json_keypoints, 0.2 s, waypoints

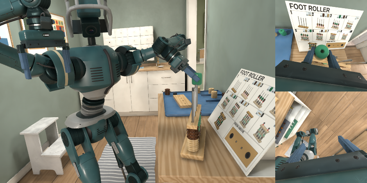R 259 -326 345, 0 0 -100, 0 -100 0, 110. L 505 174 256, 69 26 -68, 35 -94 0, 40. Base. Camera 841 -560 408, -66 71 -25, 74 67 -7
{"right": {"points": [259.0, -326.0, 465.5, 259.1, -260.9, 345.5, 259.1, -390.9, 345.5]}, "left": {"points": [422.9, 143.6, 337.5, 515.8, 146.1, 255.7, 494.5, 202.7, 255.7]}, "base": [0.0, 0.0, 0.000]}

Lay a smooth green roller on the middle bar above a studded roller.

{"right": {"points": [259.1, -326.0, 465.5, 259.2, -260.9, 345.5, 259.2, -390.9, 345.5]}, "left": {"points": [423.3, 142.4, 318.7, 514.4, 149.6, 236.9, 496.6, 196.9, 236.9]}}
